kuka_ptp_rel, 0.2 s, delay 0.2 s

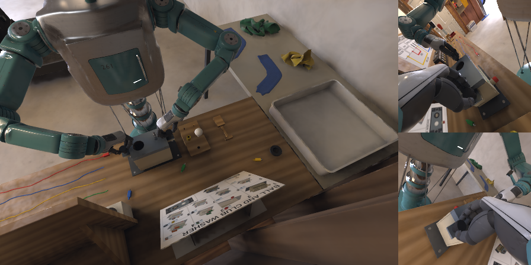R joints 75 37 -81 93 107 -71 -66, 421 -101 174, 0 -1 -100, -41 91 -1, 22, tips 14 28 124, 24 66 125, 7 65 124. L joints 75 45 -84 107 92 -54 -31, 421 100 172, 0 0 -100, -8 100 0, 22, tips 15 -28 124, 23 -66 125, 6 -65 124. Torso joints 369. Base. Camera 852 53 863, -47 21 -86, 40 92 0

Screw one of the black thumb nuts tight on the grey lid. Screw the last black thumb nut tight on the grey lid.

R: PTP_REL {A1 -3.39, A2 3.46, A3 2.03, A4 9.67, A5 -20.24, A6 4.10, A7 31.78}
R: GRIP(7.4)
L: PTP_REL {A1 1.29, A2 -6.54, A3 0.31, A4 -9.08, A5 4.64, A6 -12.97, A7 -19.48}
L: GRIP(7.4)
SET_torso({t1 -0.9})
